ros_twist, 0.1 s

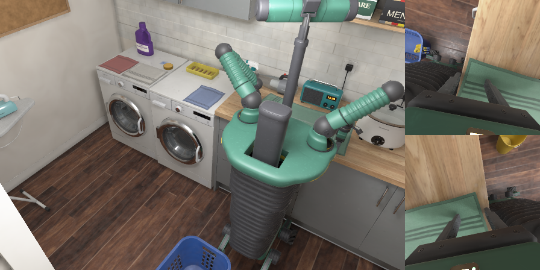R 335 -267 937, 2 0 -100, -100 -4 -2, 67. L 317 277 937, 2 0 -100, 100 3 2, 67. Base. Camera -1240 -323 2205, 64 40 -66, 54 -84 1

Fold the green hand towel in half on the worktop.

right_twist: {linear: {x: 0.012, y: 0.000, z: -0.040}, angular: {x: 0.00, y: 0.00, z: 0.00}}
right_gripper: {position: 0.054}
left_twist: {linear: {x: 0.013, y: -0.002, z: -0.048}, angular: {x: 0.00, y: -0.04, z: 0.00}}
left_gripper: {position: 0.053}
cmd_vel: {linear: {x: 0.000, y: 0.000}, angular: {z: 0.00}}
